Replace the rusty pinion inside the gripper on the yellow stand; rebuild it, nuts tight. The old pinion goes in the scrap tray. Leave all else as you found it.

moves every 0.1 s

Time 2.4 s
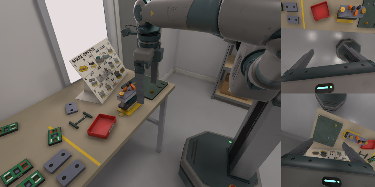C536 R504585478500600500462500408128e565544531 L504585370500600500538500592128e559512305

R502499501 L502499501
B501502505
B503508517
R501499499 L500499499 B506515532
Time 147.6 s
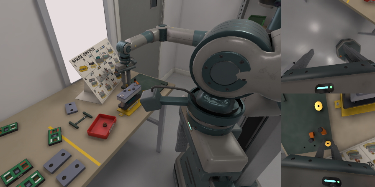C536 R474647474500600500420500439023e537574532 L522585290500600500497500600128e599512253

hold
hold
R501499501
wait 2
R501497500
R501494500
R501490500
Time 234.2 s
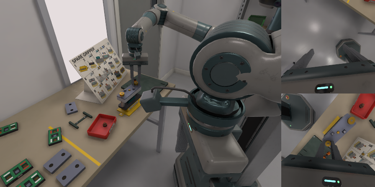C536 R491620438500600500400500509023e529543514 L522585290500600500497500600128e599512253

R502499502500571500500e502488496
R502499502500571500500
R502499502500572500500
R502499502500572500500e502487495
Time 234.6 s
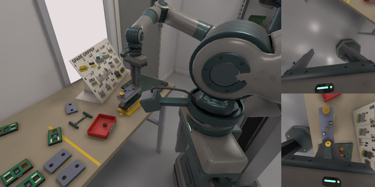C536 R491620438500600500430500572023e529539513 L522585290500600500497500600128e599512253

R502499502500572500500
R502499502500571500500
R502499502500571500500e502486494
R502499502500571500500
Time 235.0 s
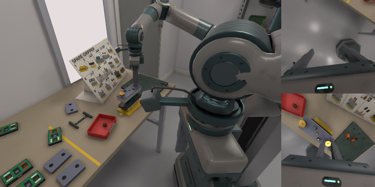C536 R491620438500600500515500599023e530534512 L522585290500600500497500600128e599512253

R502499502500571500500
R502499502500571500500e503484492
R502499501500571500500
R502499501500572500500
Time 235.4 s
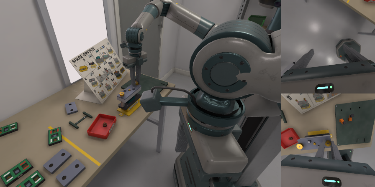C536 R491620438500600500582500557023e532529510 L522585290500600500497500600128e599512253

R502499501500570500500
R502499501500559500500
R502499501500545500500e502488492
R502499501500529500500
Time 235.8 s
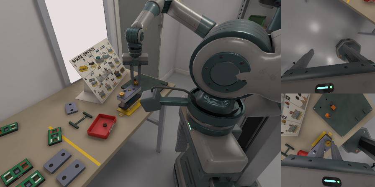C536 R491620438500600500600500501023e533524508 L522585290500600500497500600128e599512253

R502499501500518500515
R502499501500509500511
R501499501500504500500
hold
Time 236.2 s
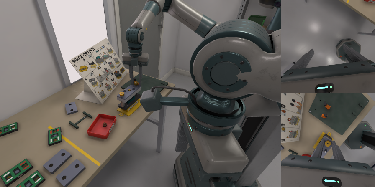C536 R491620439500600500599500485034e533523507 L523585290500600500497500600128e599512253

R500499501500497500500
R501499501500478500500
R501499501500457500500
R501499501500440500500
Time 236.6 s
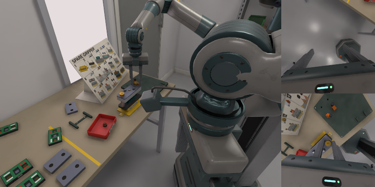C536 R491620438500600500599500513034e533524507 L522585290500600500497500600128e599512253

R501500501500434500500e495517507
R501500501500432500500
R501500501500431500500
R501499501500431500500
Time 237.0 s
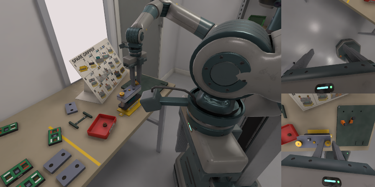C536 R491620439500600500561500579034e531530510 L522585290500600500497500600128e599512253

R501499501500431500500e496516506
R501499501500431500500
R501499501500431500500
R501499500500431500500e496515504
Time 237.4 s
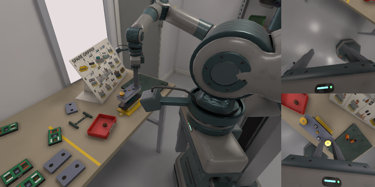C536 R491620439500600501487499599034e530535512 L522585290500600500497500600128e599512253

R501500501499431500500
R501500501500431500500e497512503
R501500501500431500500
R501499501500430500500
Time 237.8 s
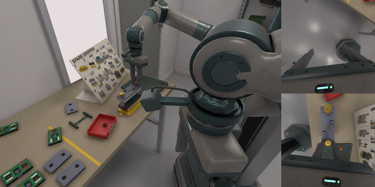C536 R491620439500600500421499561034e529539514 L522585290500600500497500600128e599512253

R501499500500430500500e497512502
R501500501500431499500
R501499501500431500500
R501499501500431500500e497511501
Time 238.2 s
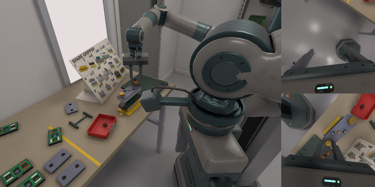C536 R491620439500600500401500486034e529543515 L522585290500600500497500600128e599512253

R501499501500431500500
R501499501500431500500
R501500500500431500500e497511500
R501500501500431500500
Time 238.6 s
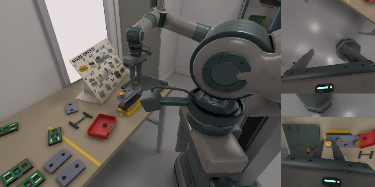C536 R491620439500600500441500420034e528547515 L522585290500600500497500600128e599512253

R501499501500434500500
R501499501500453500500
R501499501500474500500
hold
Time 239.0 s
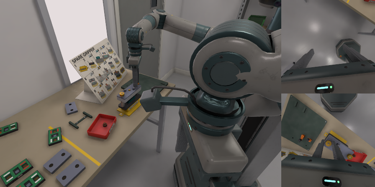C536 R491620439500600500487500401034e528549516 L522585290500600500497500600128e599512253

hold
hold
hold
R501499500500499500496
R501499499500499500466
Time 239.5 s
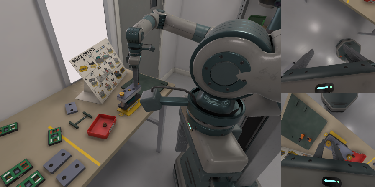C536 R491620438500600500489500401023e528549516 L522585290500600500497500600128e599512253

hold
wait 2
R501499501500503500500e499497497
R501499501500521500500e500494497
R501499501500542500500
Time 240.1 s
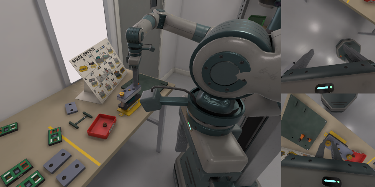C536 R491620438500600500483500401023e527549515 L522585290500600500497500600128e599512253

R501499501500559500500
R501499501500565500500e500491496
R501499501500567500500
R501499501500568500500
